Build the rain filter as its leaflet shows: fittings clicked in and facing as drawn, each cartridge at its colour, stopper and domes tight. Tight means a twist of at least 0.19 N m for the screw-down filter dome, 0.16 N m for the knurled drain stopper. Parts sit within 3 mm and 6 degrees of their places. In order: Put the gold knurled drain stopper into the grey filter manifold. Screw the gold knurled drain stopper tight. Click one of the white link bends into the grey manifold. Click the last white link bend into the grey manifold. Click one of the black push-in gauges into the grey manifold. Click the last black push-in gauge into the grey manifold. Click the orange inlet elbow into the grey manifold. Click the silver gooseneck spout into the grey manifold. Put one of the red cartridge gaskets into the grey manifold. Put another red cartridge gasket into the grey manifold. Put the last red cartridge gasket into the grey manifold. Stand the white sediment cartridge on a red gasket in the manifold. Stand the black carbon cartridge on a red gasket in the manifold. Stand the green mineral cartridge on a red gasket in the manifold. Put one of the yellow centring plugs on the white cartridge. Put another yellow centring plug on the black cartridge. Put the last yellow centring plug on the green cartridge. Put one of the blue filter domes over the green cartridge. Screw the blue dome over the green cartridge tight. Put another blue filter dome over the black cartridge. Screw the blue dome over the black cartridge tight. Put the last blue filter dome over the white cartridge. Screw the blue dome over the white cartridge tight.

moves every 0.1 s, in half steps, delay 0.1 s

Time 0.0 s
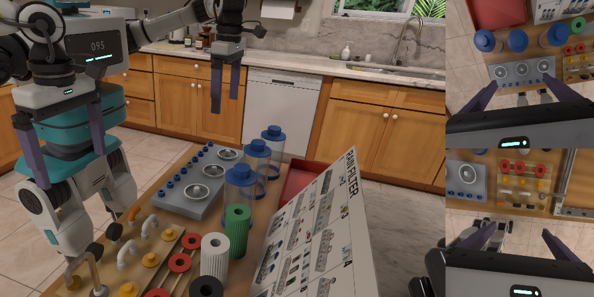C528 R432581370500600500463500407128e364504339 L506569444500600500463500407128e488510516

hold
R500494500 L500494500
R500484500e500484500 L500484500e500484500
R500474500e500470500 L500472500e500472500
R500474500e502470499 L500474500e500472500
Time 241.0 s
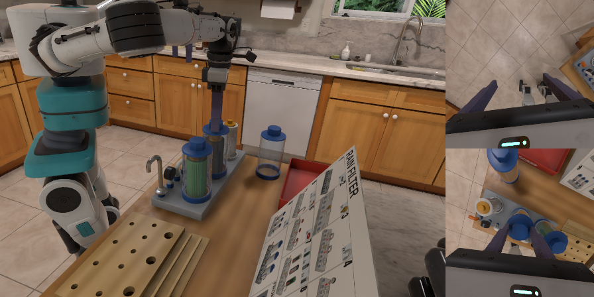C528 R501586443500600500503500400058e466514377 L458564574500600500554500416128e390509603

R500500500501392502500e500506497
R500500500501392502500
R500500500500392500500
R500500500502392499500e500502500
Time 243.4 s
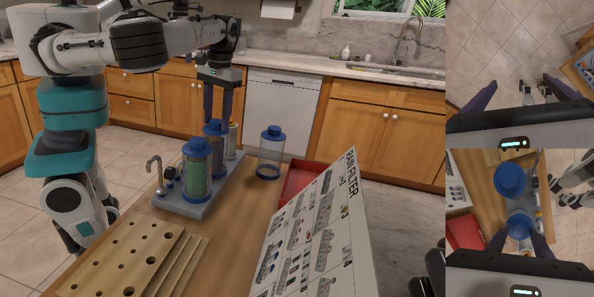C528 R501586443499600500425499566058e468521376 L458564574500600500554500416128e390509603

R500500500500500500460
R500500500500500500490
R500500500500500500490
R500500500500500500490
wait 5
R500500500500546500500
R500502500500592500500e498492501
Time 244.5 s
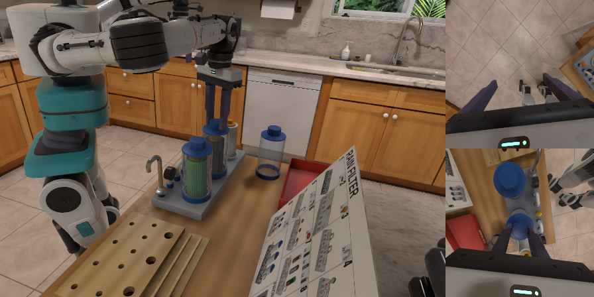C528 R501586443499600500425499566042e468521376 L458564574500600500554500416128e390509603

R500502500500608500500
R500502500500608500500
R500502500498608501500
R498502501498608501500e500492503
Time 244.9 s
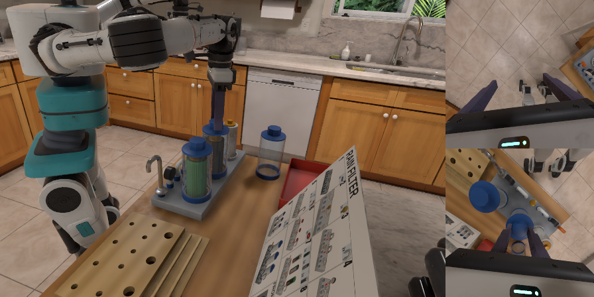C528 R501586443500600501491499600042e467520376 L458564573500600500554500416128e390509603

R498502501498608501500
R498502501498608501500
R498502501498608501500e501492504
R498502501498608501500
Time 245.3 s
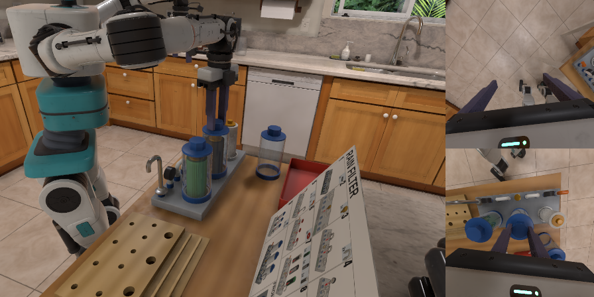C528 R501586443500600501566499575042e467519376 L458564573500600500554500416128e390509603

R498502501498608501500
R500502503500608503500e502492506
R500502503500610503500
R500502503500610503500
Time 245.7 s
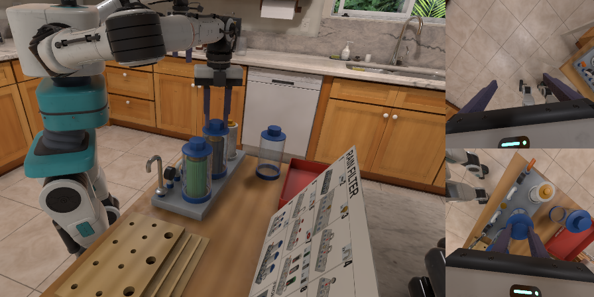C528 R501586443501600500600499503042e466517376 L458564573500600500554500416128e390509603

R500502503500608503500e500492503
R500502503500608503500
R501502502500608503500
R501502502501608502500e498492501
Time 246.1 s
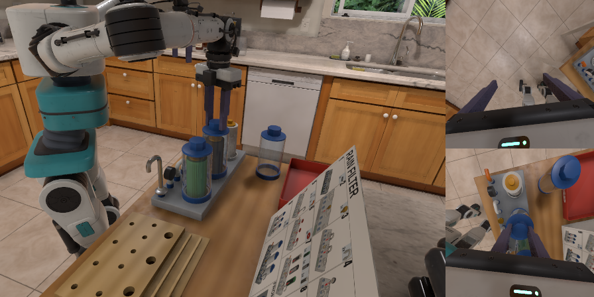C528 R501586443500600499562499422042e467516376 L458564573500600500554500416128e390509603

R501502502501608502500
R501502502501608502500
R501502502501608502500e498492501
R501502502501610502500
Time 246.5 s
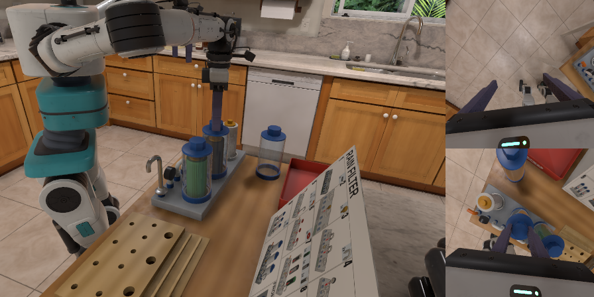C528 R501586443500600499496499400042e466515377 L458564574500600500554500416128e390509603

R501502502500610500500
R501502502500608500500e497490500
R500502500500608500500
R500502500500608500500
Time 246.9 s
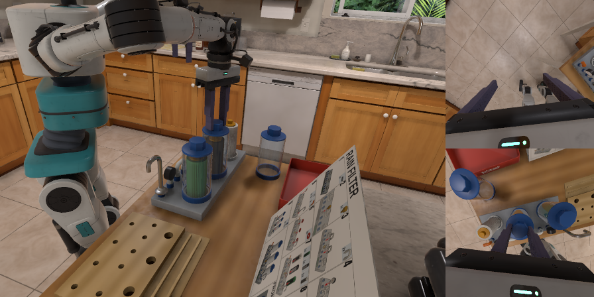C528 R501586443499600500424499436042e466513377 L458564573500600500554500416128e390509603

R500502500500608500500e496490501
R500502500500600500500
R500502500500564500500
hold
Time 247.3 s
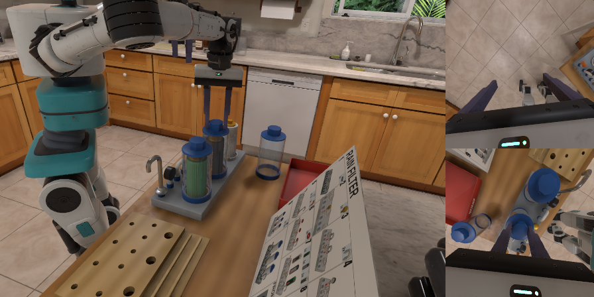C528 R501586443499600500400499510042e465511378 L458564574500600500554500416128e390509603

hold
hold
R500502500500500500515
hold
hold
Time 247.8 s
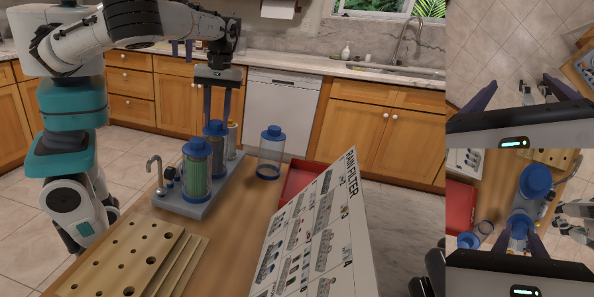C528 R501586443499600500402499520042e465511378 L458564574500600500554500416128e390509603

hold
hold
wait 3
R500500500500454500500
R500500500500408500500e502504499
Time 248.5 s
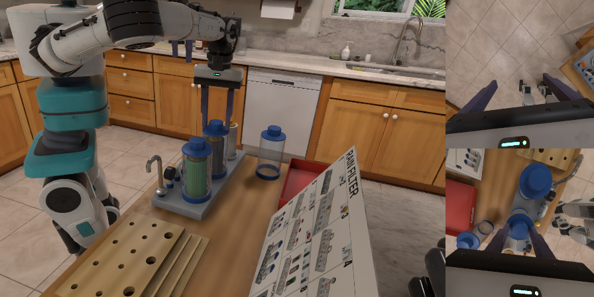C528 R501587443499600500402499520057e465511378 L458564573500600500554500416128e390509603

R500500500500392500500
R500498500500392500500
R500500500500392500500e500506497
R500500500500392500500
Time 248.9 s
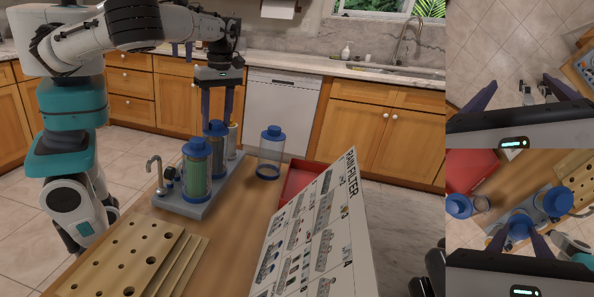C528 R501587443499600500421499439057e466513377 L458564574500600500554500416128e390509603

R500500500500392500500
R500500500500392500500e502506499
R500500500501392502500
R500500500501392502500
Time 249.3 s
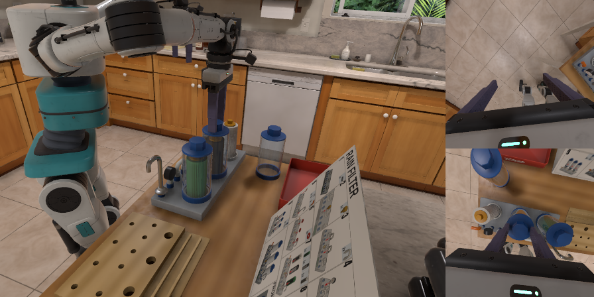C528 R501587443500600500480500402057e466514377 L458564574500600500554500416128e390509603

R502500499500392500500e502506499
R500500500502392499500
R500500500502390499500
R500500500500390500500e501502502
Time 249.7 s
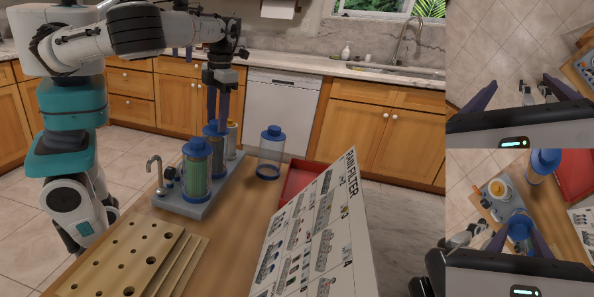C528 R501586443499600500558501418057e466516376 L458564573500600500554500416128e390509603

R500500500500392500500
R500500500500392500500
R500500500500392500500
R500500500502392499500e500502500
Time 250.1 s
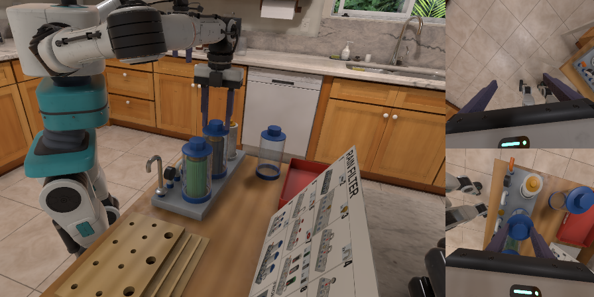C528 R501586443499600500599501487057e467517376 L458564574500600500554500416128e390509603

R500500500502392499500
R500498500502392499500
R500500500500392500500e503502503
R500502500500392500500
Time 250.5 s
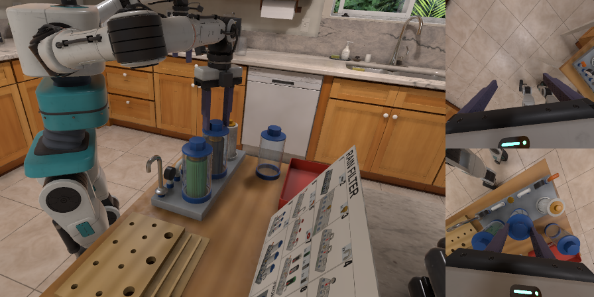C528 R501586443500600500577500564057e467519376 L458564574500600500554500416128e390509603

R500500500502392499500
R500500500500392500500
R500500500500390500500e501502502
R500500500502390499500
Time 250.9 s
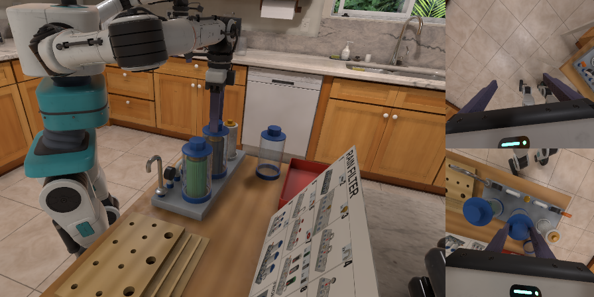C528 R501586443499600500506500600057e467520376 L458564573500600500554500416128e390509603

R500498500502392499500
R500500500500400500500e501502502
R500500500500438500500
R500500500500478500500
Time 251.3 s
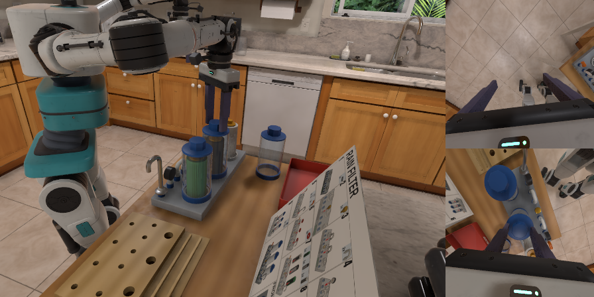C528 R501586443500600500432500574057e467521376 L458564573500600500554500416128e390509603

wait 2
R500500500500500500460
R500500500500500500460
R500500500500500500460
hold
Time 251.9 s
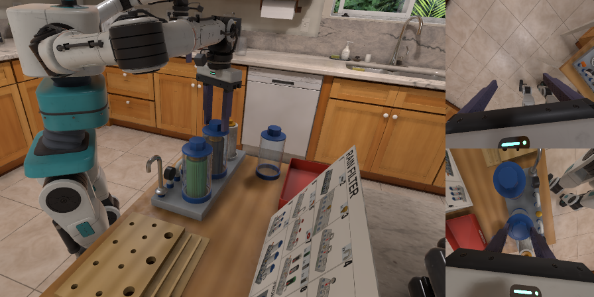C528 R501586443500600500425500566057e467521376 L458564574500600500554500416128e390509603

R500500500500500500460
R500500500500502500490
R500500500500502500490
R500500500500500500490
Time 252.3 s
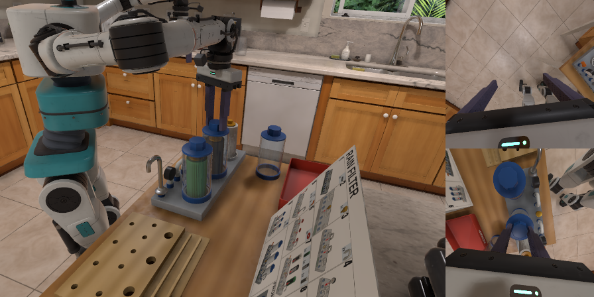C528 R501586443500600500426500567042e467521376 L458564573500600500554500416128e390509603

hold
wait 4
R500500500500546500500
R500500500500590500500
R500500500500606500500e500490503
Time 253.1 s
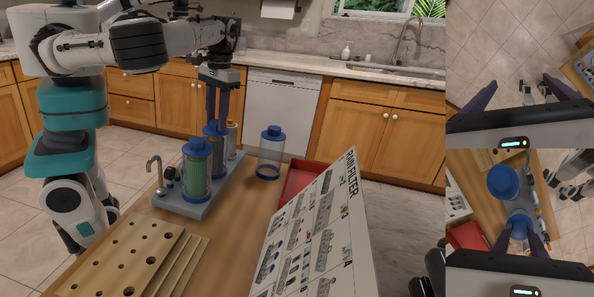C528 R501586443500600500452500587042e467521376 L458564573500600500554500416128e390509603

R500500500500608500500
R500500500500608500500
R500500500500608500500
R500500500498608501500e500492503
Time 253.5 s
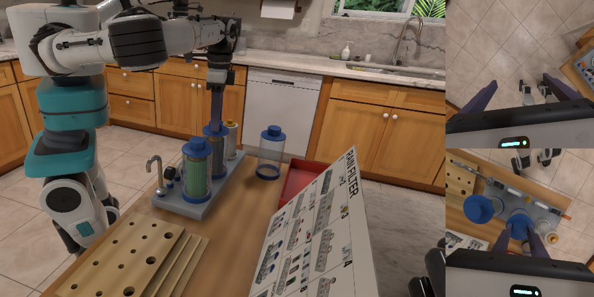C528 R501586443500600500521500598042e467520376 L458564573500600500554500416128e390509603

R500500500498608501500
R500500500498608501500
R500502500498610501500e500490503
R500502500498610501500
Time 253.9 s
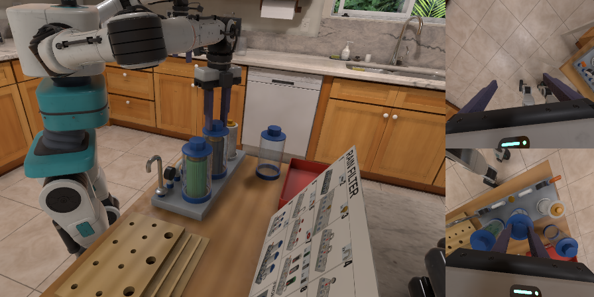C528 R501587443500600500586500552042e467519376 L458564573500600500554500416128e390509603

R500502500498608501500
R500502500498608501500e500492503
R500502500500608503500
R500502500500608503500
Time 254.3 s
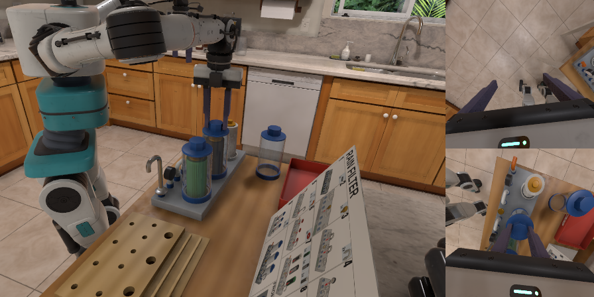C528 R501587443500600500596500472042e467517376 L458564573500600500554500416128e390509603

R500502500500608503500e500492503
R500502500500608503500
R500502500500608503500
R500502500500608503500e500492503
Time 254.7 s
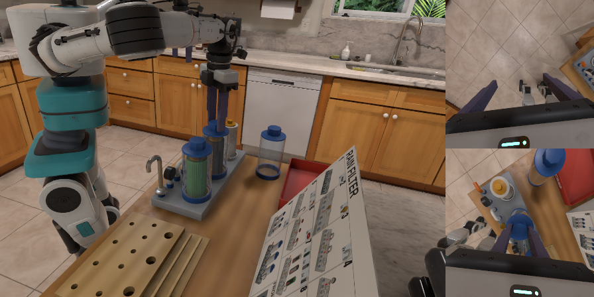C528 R501587443500600500545500411042e466516376 L458564574500600500554500416128e390509603

R500502500501608502500
R500502500501608502500
R500502500501610502500e498492501
R500502500501610502500
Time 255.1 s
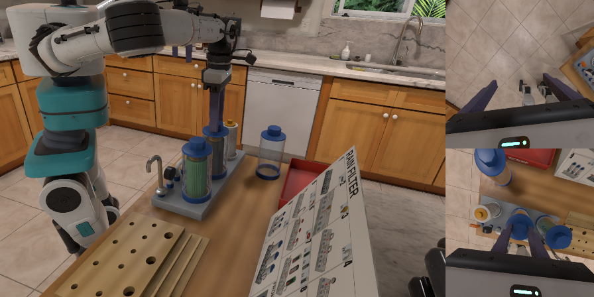C528 R501587443500600500466500406042e466515377 L458564574500600500554500416128e390509603

R500502500500608500500
R500502500500608500500e498490504
R500502500500608500500
R500502500500608500500
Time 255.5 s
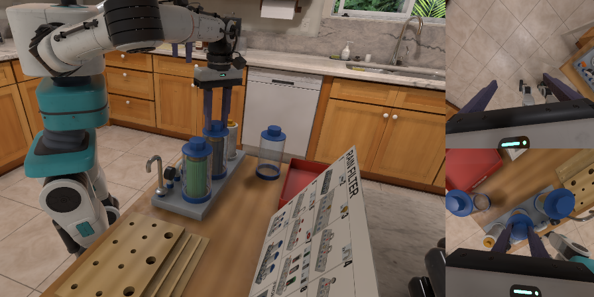C528 R501587443500600500408500461042e466512377 L458564574500600500554500416128e390509603

R500502500500600500500
R500502500500562500500
R500502500500522500500
hold
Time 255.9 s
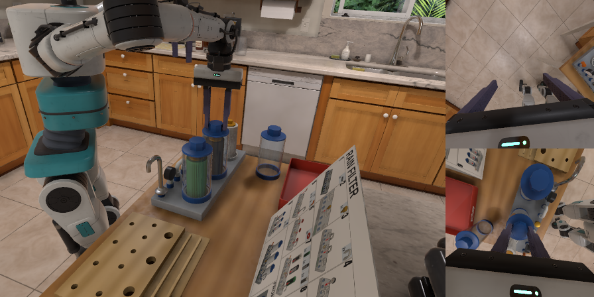C528 R501587443500600500402500518042e466512377 L458564574500600500554500416128e390509603

hold
R500502500500500500516
Re500494503
hold
hold
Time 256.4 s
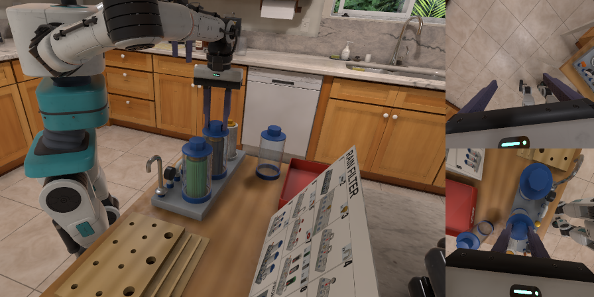C528 R501587443500600500402500519042e465511377 L458564573500600500554500416128e390509603

hold
hold
hold
hold
R500500500500456500500
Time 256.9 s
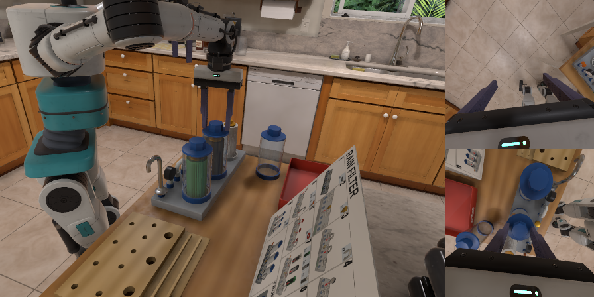C528 R501587443500600500402500519058e465511377 L458564573500600500554500416128e390509603

R500500500501412502500
R500500500501396502500e502506499
R501500502500396500500
R501498502502396499500
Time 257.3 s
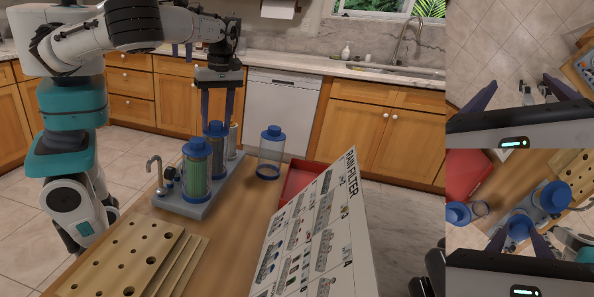C528 R501587443499600500409499458058e466512377 L458564573500600500554500416128e390509603

R500500500500396500500e500506497
R499500498500396500500
R500500500500396500500
R500500500500396500500e502506499
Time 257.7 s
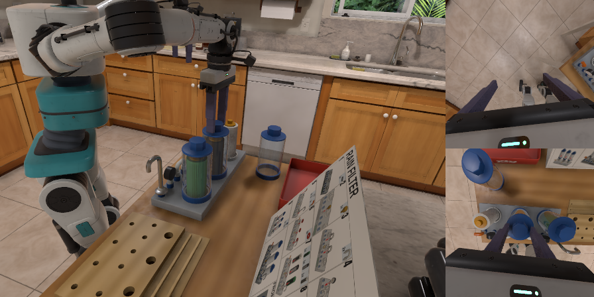C528 R501587443499600500465500406058e466514377 L458564574500600500554500416128e390509603

R500500500500398500500
R500500500500398500500
R500500500500396500500e500502500
R500500500500396500500
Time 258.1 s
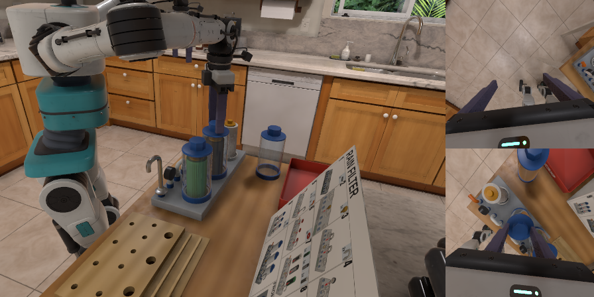C528 R501587443499600500542500409058e467516377 L458564574500600500554500416128e390509603

R500500500500396500500
R502500499500396500500
R502500499502396499500e499500498
R500500500500396500500
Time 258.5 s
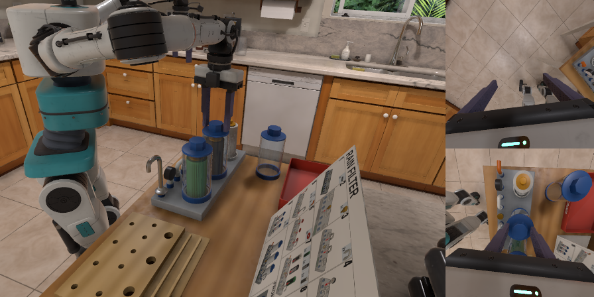C528 R501587443500600500597500475058e467517376 L458564573500600500554500416128e390509603

R498498501500396500500
R500500500500396500500
R500500500500396500500
R500500500501396502500e500500500
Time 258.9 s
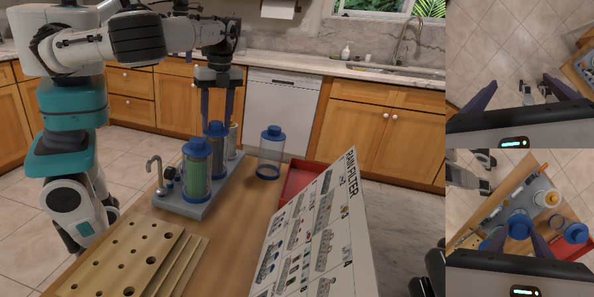C528 R501587443500600500591501542058e467518376 L458564573500600500554500416128e390509603

R500500500500398500500
R501500502502398499500
R500500500502396499500
R500500500500396500500e500500500
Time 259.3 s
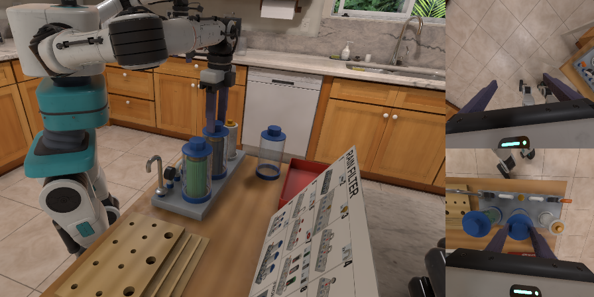C528 R501587443500600500535500594058e467519376 L458564574500600500554500416128e390509603

R500500500500404500500
R500500500500440500500
R499500498500478500500
R500500500
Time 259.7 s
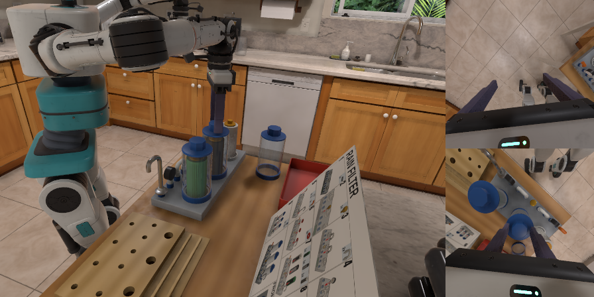C528 R501587443500600500479500598058e467520376 L458564574500600500554500416128e390509603

hold
R500500500500502500460
R500500500500500500460
R500500500500500500460
hold
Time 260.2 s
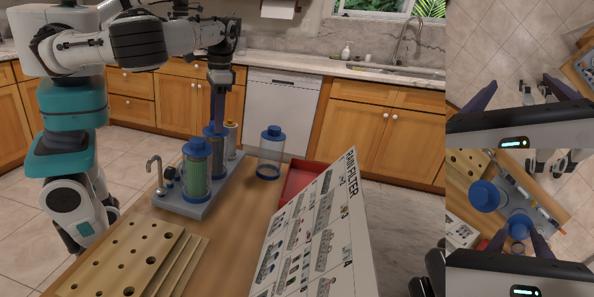C528 R501587443500600500479500598048e467520376 L458564574500600500554500416128e390509603

R500500500500500500460
R500500500500500500490
R500500500500500500490
R500500500500500500490
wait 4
R500500500500546500500
R500500500500590500500e499496498
R500500500500606500500
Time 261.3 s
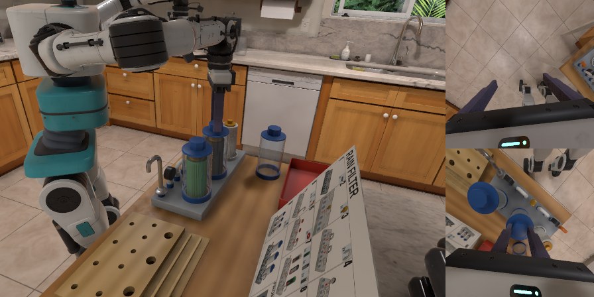C528 R501587443500600500492500600043e467520376 L458564573500600500554500416128e390509603

R500500500500608500500e498492501
R500500500500608500500
R500500500500608500500
R500500500500608500500e500492503
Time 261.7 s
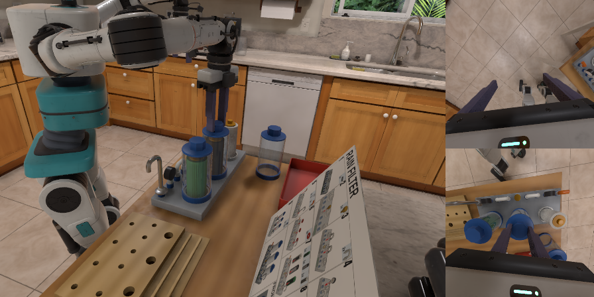C528 R501587443500600500574500567043e467519376 L458564574500600500554500416128e390509603

R500500500498606501500
R500500500498606501500
R500500500498608501500e500492503
R500500500498608501500
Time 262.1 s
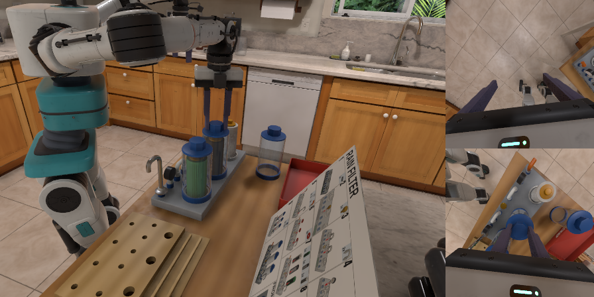C528 R501587443500600500600500503043e467518376 L458564573500600500554500416128e390509603

R500500500498608501500
R500500500498608501500e500492503
R500500500498606501500
R500500500498606501500
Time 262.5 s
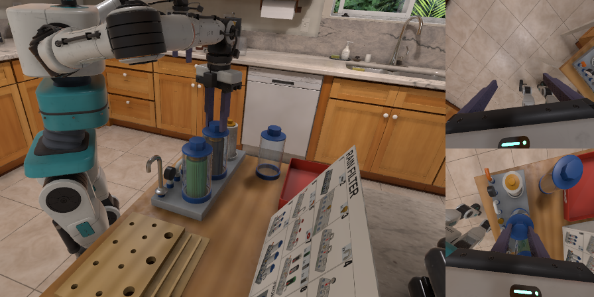C528 R501587443500600500570500429043e466517376 L458564573500600500554500416128e390509603

R500500500498606501500e500490503
R500500500500592500500
R500500500500576500500
R500500500500570500500
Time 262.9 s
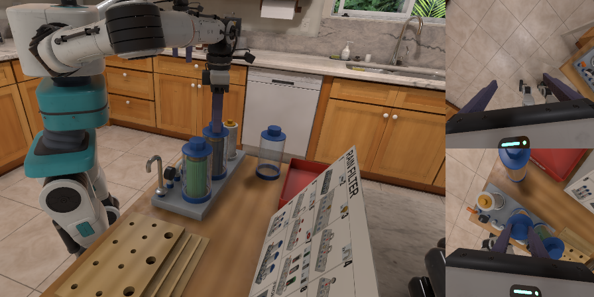C528 R501587443500600500502500400043e466515377 L458564573500600500554500416128e390509603

R500500500500570500500e500492503
R500500500500570500500
R500500500500564500500
R500500500500540500500
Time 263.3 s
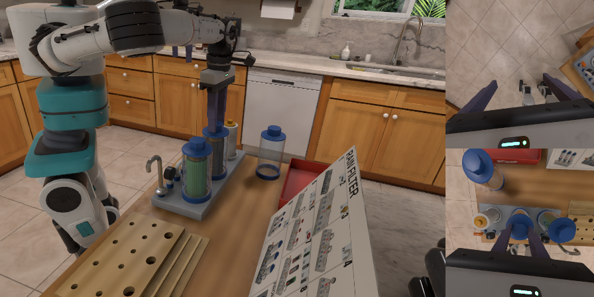C528 R501587443500600500452500413043e466514377 L458564574500600500554500416128e390509603

R500500500500516500500
hold
hold
R500500500501502502515
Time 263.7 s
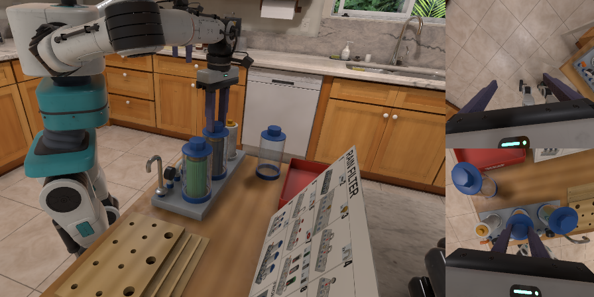C528 R501587443500600500437500422043e466514377 L458564573500600500554500416128e390509603

hold
hold
R500500500500502500500
hold
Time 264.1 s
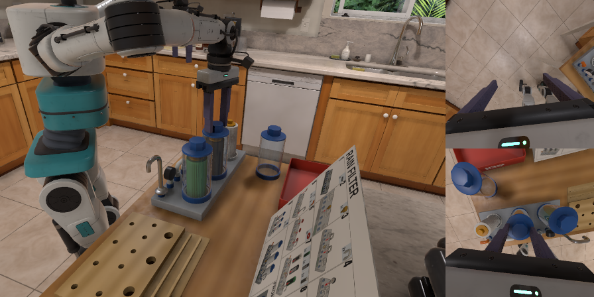C528 R501587443500600500437500422057e466514377 L458564574500600500554500416128e390509603

hold
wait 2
R500476500500498500504
R501450502500494500500e495476507
R508426503500486500500
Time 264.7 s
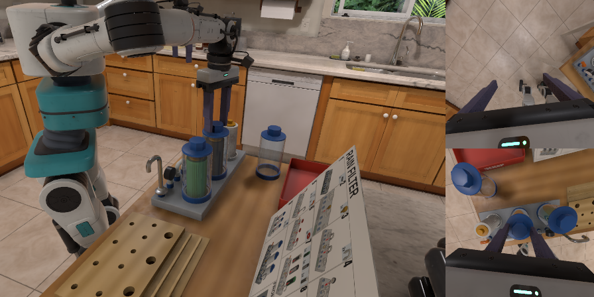C528 R501586443499600500437500422058e466514377 L458564573500600500554500416128e390509603

R518414506500478500500
R533424511500472500500
R546444516500468500500
R562470520497468500500
